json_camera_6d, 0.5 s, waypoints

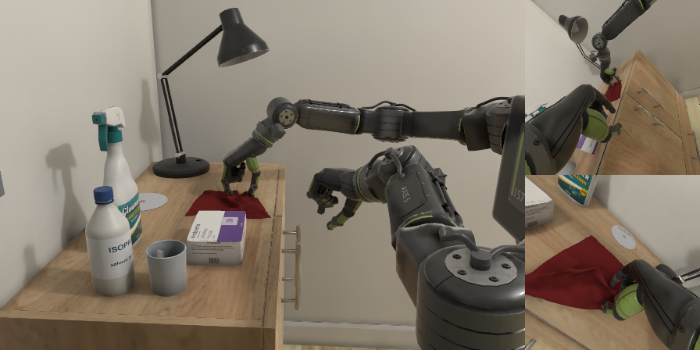R -56 42 1110, 0 96 28, -100 1 -6, 19, tips 16 22 124, 16 70 125, 6 43 71, -10 40 62, -21 40 56. L 121 76 829, -32 75 58, 37 66 -66, 12, tips 15 -28 124, 15 -66 125, 6 -43 74, -10 -41 66, -21 -39 60. Camera 405, 0 -95 -32
{"right": {"position": [-0.056, 0.042, 1.110], "rotation": [0.058, 0.275, -0.960, -0.998, 0.014, -0.057], "gripper": 0.019, "thumb": [0.016, 0.022, 0.124], "index": [0.016, 0.070, 0.125], "middle": [0.006, 0.043, 0.071], "ring": [-0.010, 0.040, 0.062], "little": [-0.021, 0.040, 0.056]}, "left": {"position": [0.121, 0.076, 0.829], "rotation": [0.873, -0.004, 0.487, 0.368, 0.659, -0.655], "gripper": 0.012, "thumb": [0.015, -0.028, 0.124], "index": [0.015, -0.066, 0.125], "middle": [0.006, -0.043, 0.074], "ring": [-0.010, -0.041, 0.066], "little": [-0.021, -0.039, 0.060]}}

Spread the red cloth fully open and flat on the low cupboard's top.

{"right": {"position": [-0.051, 0.046, 1.113], "rotation": [0.099, 0.279, -0.955, -0.995, 0.028, -0.095], "gripper": 0.058, "thumb": [0.014, -0.008, 0.123], "index": [0.015, 0.096, 0.125], "middle": [0.006, 0.044, 0.074], "ring": [-0.010, 0.041, 0.065], "little": [-0.021, 0.040, 0.058]}, "left": {"position": [0.120, 0.076, 0.829], "rotation": [0.874, -0.005, 0.486, 0.369, 0.659, -0.656], "gripper": 0.012, "thumb": [0.015, -0.028, 0.124], "index": [0.015, -0.066, 0.125], "middle": [0.006, -0.043, 0.074], "ring": [-0.010, -0.041, 0.065], "little": [-0.021, -0.039, 0.060]}}
